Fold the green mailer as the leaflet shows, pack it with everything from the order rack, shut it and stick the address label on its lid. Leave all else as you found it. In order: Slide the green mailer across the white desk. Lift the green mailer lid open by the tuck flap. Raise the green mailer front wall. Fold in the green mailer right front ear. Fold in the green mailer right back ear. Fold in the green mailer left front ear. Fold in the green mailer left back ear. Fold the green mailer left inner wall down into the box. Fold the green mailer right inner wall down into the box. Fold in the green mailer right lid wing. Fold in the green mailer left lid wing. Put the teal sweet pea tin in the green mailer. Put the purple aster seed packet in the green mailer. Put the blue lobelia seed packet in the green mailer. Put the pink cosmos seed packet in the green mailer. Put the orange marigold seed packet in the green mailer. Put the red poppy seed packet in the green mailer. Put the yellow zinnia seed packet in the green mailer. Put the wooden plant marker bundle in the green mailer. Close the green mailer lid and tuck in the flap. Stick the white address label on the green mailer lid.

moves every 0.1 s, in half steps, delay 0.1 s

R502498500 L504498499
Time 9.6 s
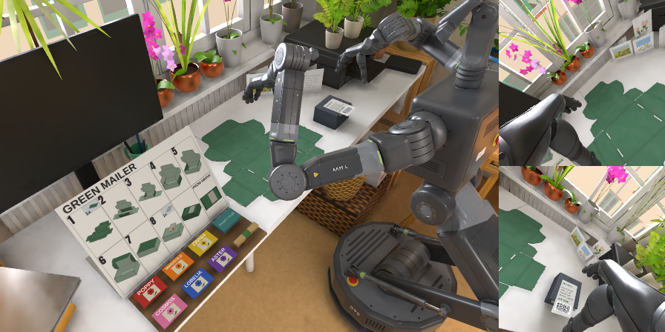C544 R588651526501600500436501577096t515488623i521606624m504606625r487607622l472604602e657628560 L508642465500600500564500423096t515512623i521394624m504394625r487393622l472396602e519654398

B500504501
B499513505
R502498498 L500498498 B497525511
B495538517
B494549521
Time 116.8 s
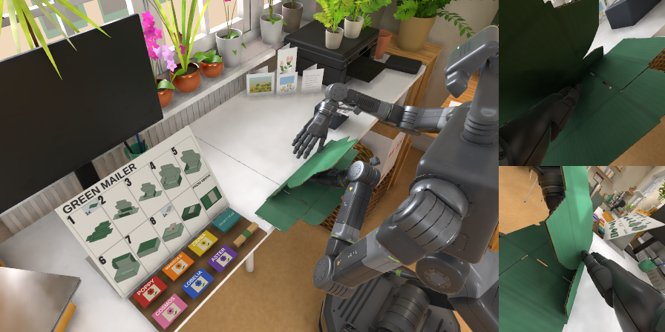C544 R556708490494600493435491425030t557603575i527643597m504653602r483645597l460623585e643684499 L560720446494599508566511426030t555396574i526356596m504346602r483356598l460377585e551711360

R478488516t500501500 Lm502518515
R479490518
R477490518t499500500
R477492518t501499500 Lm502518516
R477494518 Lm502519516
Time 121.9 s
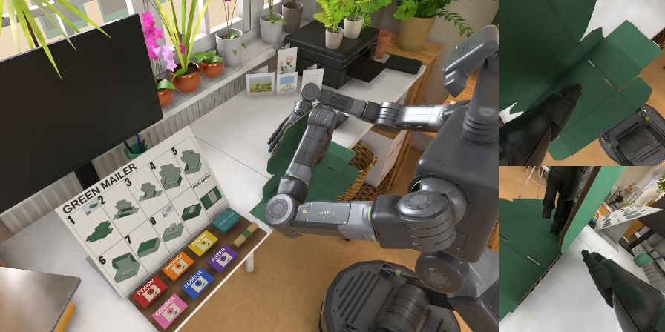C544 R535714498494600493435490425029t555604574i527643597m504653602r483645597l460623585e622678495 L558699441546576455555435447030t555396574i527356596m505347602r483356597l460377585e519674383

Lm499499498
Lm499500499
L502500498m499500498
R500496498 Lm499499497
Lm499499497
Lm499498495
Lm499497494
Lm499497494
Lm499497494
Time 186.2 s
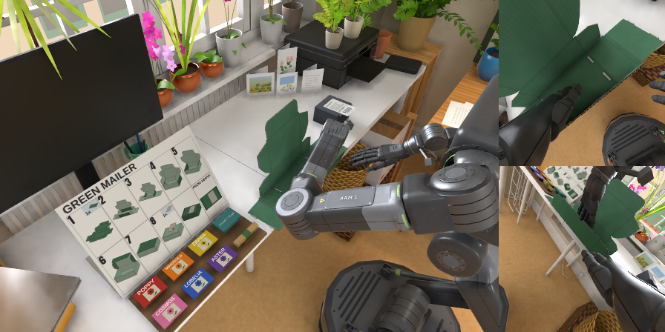C544 R610715462487599503403486520029t556604574i527643597m504653602r482645597l460623585e717671445 L558705441536588469567452443030t556396574i527356597m505346601r482355597l460377585e524655370

R485496505499500492500 L505512493
R485494505499500492500 Lm501515515
R484496503497500492500 Lm501516515
R484496503497500494500
R485496505499500494500 Lm500516515
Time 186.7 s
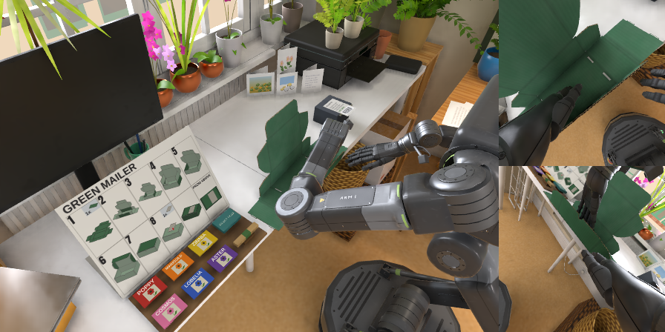C544 R607714462492600502403492521029t556604574i527643597m504653602r482645597l460623585e711675448 L558704441537588468566452443030t556396574i527356597m505346601r482355597l460377585e524655371

R487496506
R489498506
R489498508500498500500 L507512491
R489500510
R489498510500498500500
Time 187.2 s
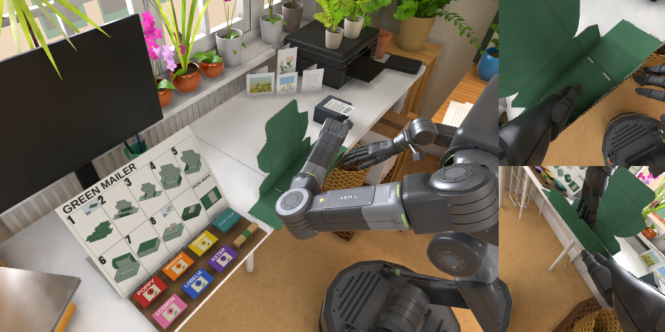C544 R604714464494600502402494520029t556604574i527643597m504653602r482645597l460623585e708677449 L558704441537587468566452443030t556396574i527356597m505346602r482355597l460377585e524654371

R491500510500498500500
R493500509500496500500
R496500513500494500500 Lm500515514
R496498513500492500500r500499500
R496498515500492500500
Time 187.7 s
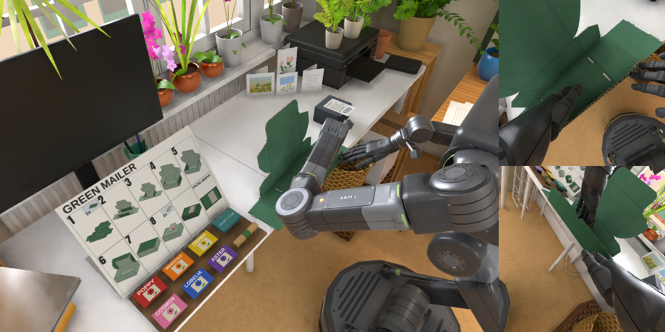C544 R603714466494600502402494517029t556604574i527643597m504653602r483645597l460623585e707676453 L558704441537587468566451443030t556396574i527356597m505347602r482355597l460377585e524654371

R496498513500492498500
R496498515500494498500r500501500
R496498513500492500500
R498500512500492500500 Lm500515513
R496500513500492500500
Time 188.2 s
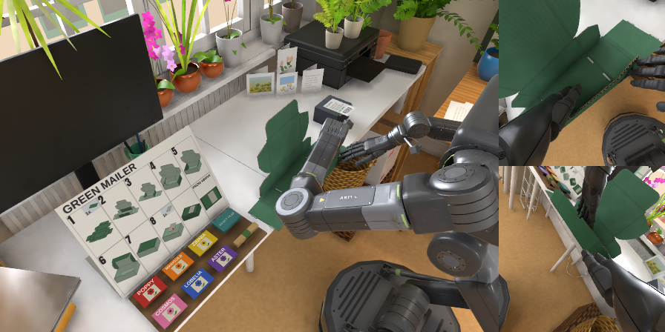C544 R602714469494600501401494511029t556604574i527643597m505653602r483645597l460623585e706674459 L558704441537587468566451443030t556396574i527356597m504347602r482355597l460377585e524654371

R496498513500494500500m499501499
R494498513500494500500
R496498513500492500500m498501498 Lm500515514
R494500513500492500500
R494498511500492500500
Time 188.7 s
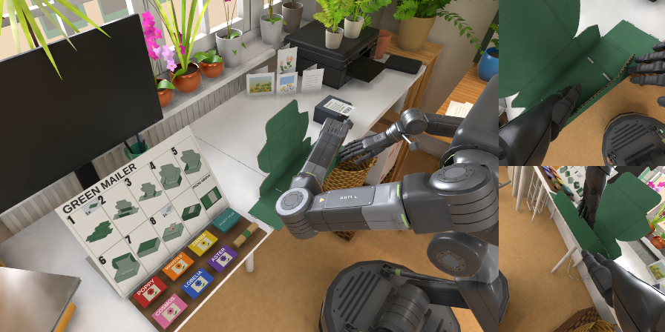C544 R602713473494600501400494503029t556604574i527643597m505653603r483645597l460623585e706671465 L558704441537587468566451443029t556396574i527356597m504347602r482355597l460377585e524654371

R494498511500494500500m498501499
R492498513500494500500m498502498
R492500511500492500500
R492498511500492500500m498501499
R492498511500492500500m499501499 Lm501515514
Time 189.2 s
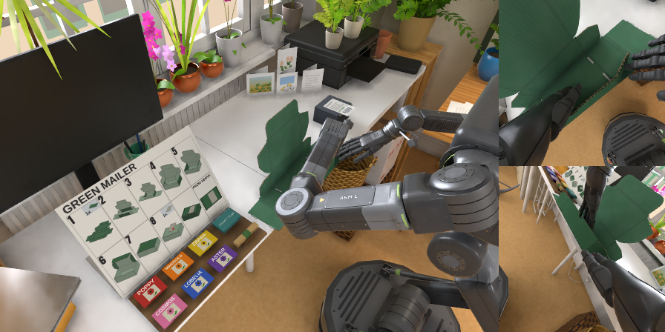C544 R601714475494600501400494497029t556604574i527643597m504653602r483645597l460623585e704669469 L559704441537587468566451443029t556396574i527356597m504347602r482355597l460377585e524654371

R492498511500492500500
R492498511500492500500
R492498511500492500500m499502498
R491500510500492498500 Lm501514514
R489500510500492498500
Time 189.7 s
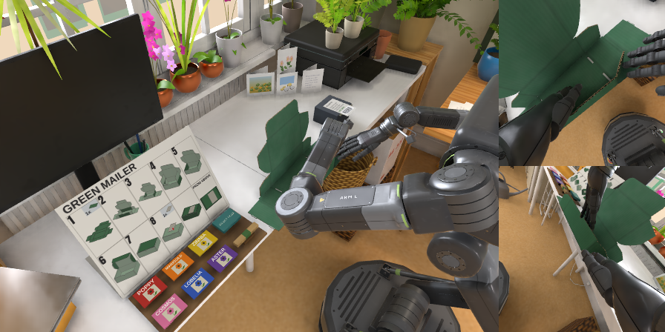C544 R599713478494600500401494491029t556604574i527643597m504653602r483645597l460623585e703668472 L559704441537587468566451443029t556396574i527356597m504347602r482355597l460377585e524654371

R489500510500492500500m500501498
R489498510500492500500m500501498
R489500510500492500500m499501498 Lm501515513
R487500510500492498500m499501499
R487500510500492500500 Lm501514513
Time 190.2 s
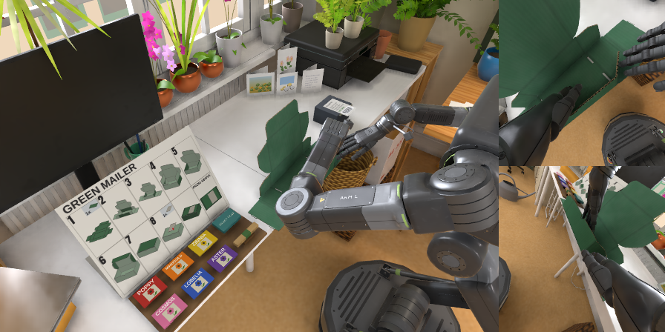C544 R598713480494600500402494484029t556604574i527643597m505653602r483645597l460623585e700667475 L559704441537587468566451443029t556396574i527356597m504347603r482355597l460377585e524654371

R487498510500492498500 Lm501514512
R489498510500490500500
R487498510500490498500m498502498
R487498508500492500500 Lm500514513
R487498506500492500500
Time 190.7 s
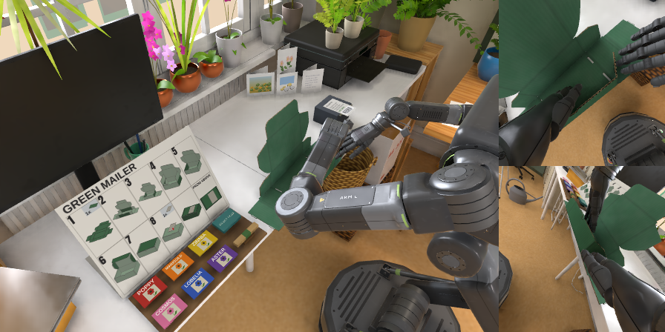C544 R595713483494600499403494476029t556604574i527643597m505653603r483645597l460623585e697667478 L558704441537587468566451443029t556396574i527356597m504347602r482355597l460377585e524654371

R487498506500492500500
R487498506500492498500
R487498506500492498500m499502498 Lm501515514
R487500506500490500500
R487500506500490500500m499502497
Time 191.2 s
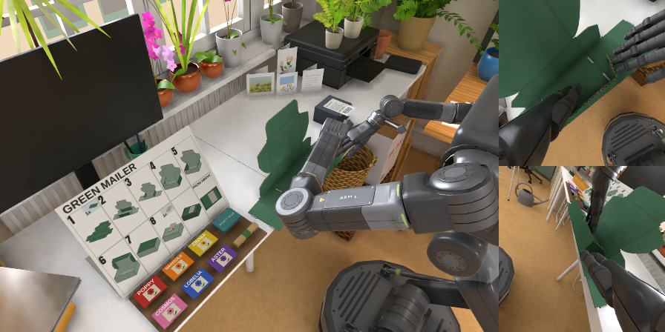C544 R592713485494600499405494469030t556604574i527643597m503654602r483645597l460623585e692667481 L559704441537587468566451443029t556396574i527356597m504347602r482355597l460377585e524654371

R487498506500492500500m500500499 Lm501514514
R488498504500492500500m500501499
R489498506500492500500 L505512491
R487500504500490500500m501501499 Lm501513513
R487500504500492500500m501502498 Lm501513512
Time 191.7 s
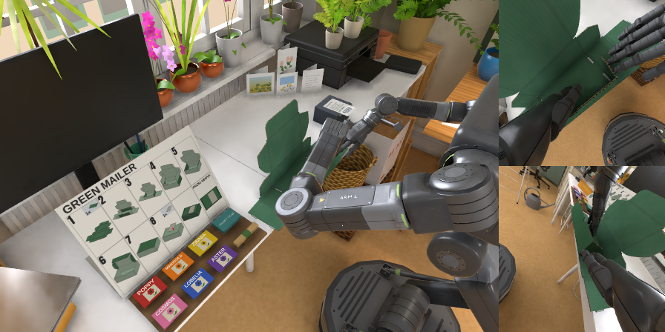C544 R590713486494600498408494462030t556604574i527643597m503654601r483645597l460623585e688668483 L558704441537587468566451443029t556396574i527356597m504347603r482355597l460377585e524654371

R487500504500492500500m501501498 Lm501514513
R487498504500492498500m501501498 Lm501515513
R487498504500492500500m500500499 Lm500512512
R487498504500492500500m500501498 Lm500512511
R487500504500492500500m500502496
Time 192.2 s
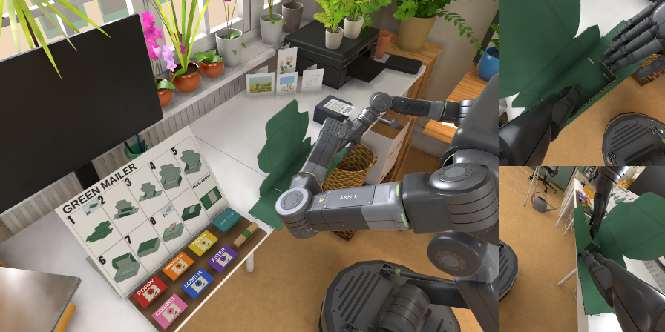C544 R587713488494600497411494455029t556604574i527643597m504652604r483645597l460623585e684668484 L558704441537587468566451443029t556396574i527356597m504347603r482355597l460377585e524654371

R487498504502490500500m500503495 L505512491m501513512
R486500502500490500500 Lm501512511
R486498500500490500500
R484498501500492498500m500503496
R484498501502492500500
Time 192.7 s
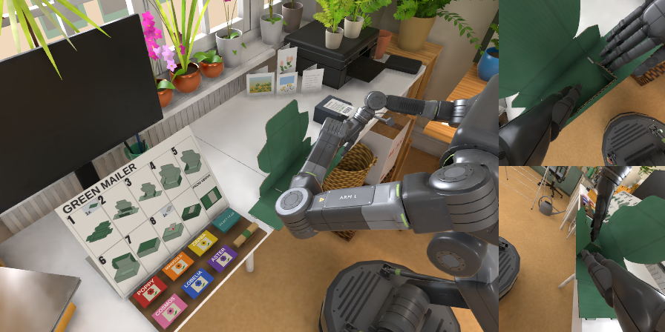C544 R584713489494600497414493449028t556604574i526643597m504652604r483645597l460623585e680669485 L558704441537587468566451443029t556396574i527356597m504347603r482355597l460377585e524654371

R486500500500492500500i501501499 Lm501512511
R486500500500492500500
R486498500500492498500i501502498 Lm501511510
R486498500502492500500
R486498500502490500500
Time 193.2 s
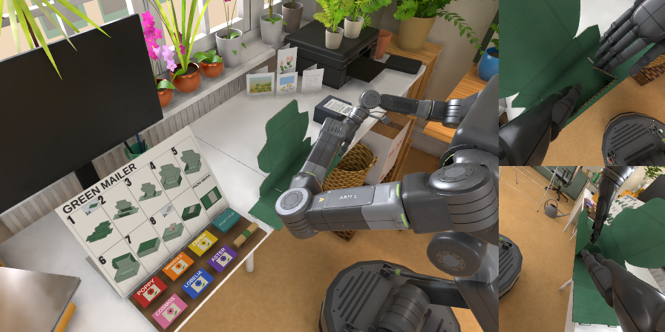C544 R581714489495600497418494443029t556604574i527643597m504652604r483645597l460623585e675669486 L558704441537587468566451443029t556396574i527356597m504347602r482355597l460377585e524654371

R486500500500490500500i500501499
R486498500500490500500i500501499
R486498500500492500500 Lm500512511
R486498498500490500500i500502498
R486498498500490500500i500502497
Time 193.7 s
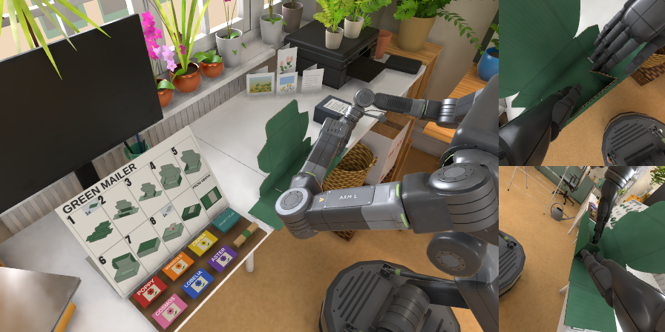C544 R578713490495600496423494437029t556604574i527644596m504652604r483645597l460623585e669669487 L558704441537587468566451443029t556396574i527356597m504347602r482355597l460377585e524654371

R486500498500490500500i500501498 Lm501512512
R485498496502490500500i500500499
R487500496502490500500i501501498
R489498496500490500500 Lm501511511
R491498497500492500500
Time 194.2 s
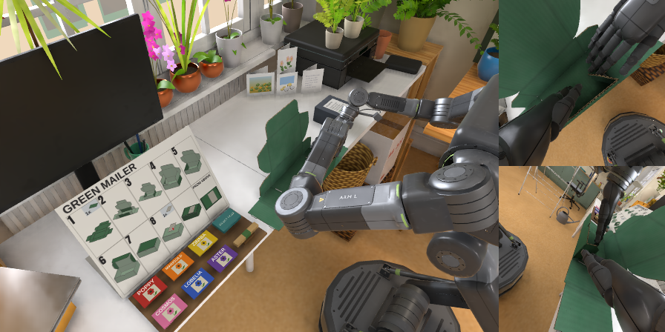C544 R575714489495600496428494431028t556604574i526642599m504652604r483645597l460623585e665669487 L558704441537587468566451443029t556396574i527356597m504347603r482355597l460377585e524654371

R491498495500494498500
R493498497500496498500i501503495 L505510491
Ri501503495 Lm500510510
Ri501503494
Ri501503494 L505510491492500491500
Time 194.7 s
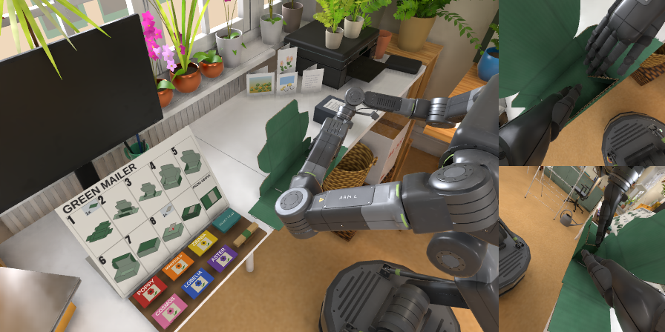C544 R573714489496600495431494428028t556604574i526642599m504652604r483645597l460623585e662669488 L558704441537587468566451443029t556396574i527356597m505347602r482355597l460377585e524654371

Ri501504492
Ri502505491m500502498
Ri502505491m500503497
Ri501504491
Ri501502496m500502497
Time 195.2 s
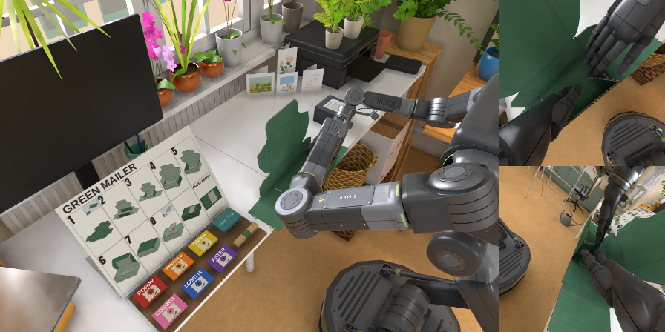C544 R573714489496600495431494428031t556604574i527646591m504653603r483645597l460623585e662669488 L559704441537587468566451443030t556396574i527356597m504347602r482355597l460377585e524654371

Rm500502497
Ri500500501
Ri500499502m500502498 Lm500510510
R501496496i500499503
Ri500499503m500502497
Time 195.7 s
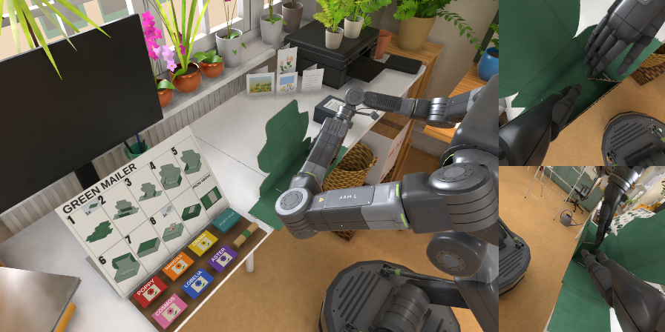C544 R573713489496600495431494428032t556604574i527647590m504654602r483645597l460623585e662669488 L559704441537587468566451443030t556396574i527356597m504347602r482355597l460377585e524654371

Ri501498503
Ri501498503m500499500
Ri501498503m500499501
Ri501498503 Lm500510509
R501500506502498500500
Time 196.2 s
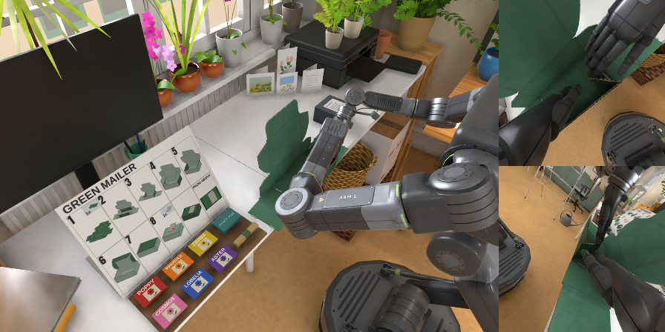C544 R574713489496600495431494428031t556604574i527645594m504654601r483645597l460623585e663669488 L559704441537587468566451443030t556396574i527356597m504347602r482355597l460377585e524654371

R505500515502496502500i501498503
R510500527500494502500i500498503 Lm500511510
R517498532500494500500i500498503 L505512491m500511511
R520498537i500498503 Lm500510510
R523498541500496500500i500501500
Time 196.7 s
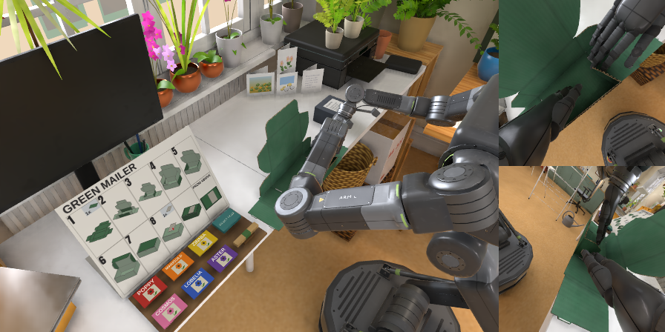C544 R576713495496600496434494425029t556604574i527642598m504654602r483645597l460623585e663667489 L559704441537587468566451443030t556396574i527356597m504347602r482355597l460377585e524654371

R526496544500494500500i500502498 Lm500511511
R526494546500494500500 Lm500512512
R524492549502494500500i500502498
R520492547i500502497 Lm500511511
R514492534500496500500
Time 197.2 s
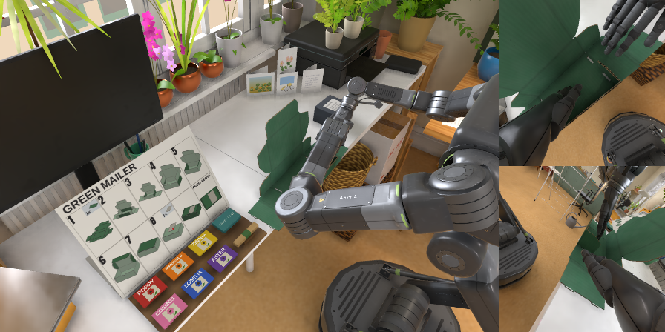C544 R582713505495600495437494423029t556604574i527643598m504654602r483645597l460623585e663664492 L559704441537587468566451443030t556396574i527356597m504347602r482355597l460377585e524655370

L505510491
R500496502
hold
hold
R500498500502500498500
R498496502
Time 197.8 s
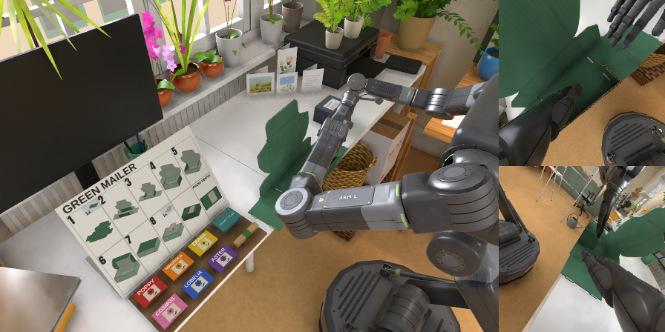C544 R583712508495600495438493422029t556604574i527641600m504654602r483645597l460623585e662663493 L559704441537587468566451443030t556396574i527356597m504347602r482355597l460377585e524654371

R497494507504500497500
R495492509504502497500
R496492511
R497492509504502497500
R497494509
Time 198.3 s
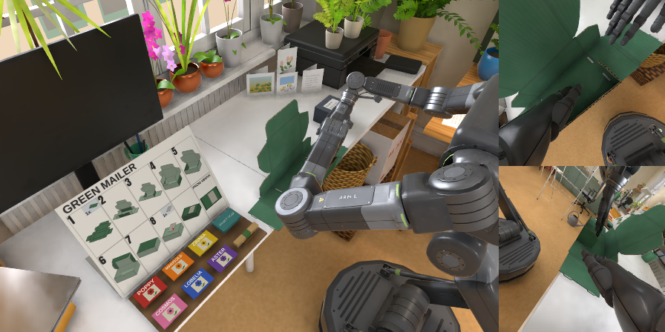C544 R582711511497600497437496422029t556604574i527641600m504654602r483645597l460623585e661662494 L559704441537587468566451443030t556396574i527356597m504347602r482355597l460377585e524654371

R497492509504500497500
R496492511
R495492509504500497500
R495494509
R495492509504500497500
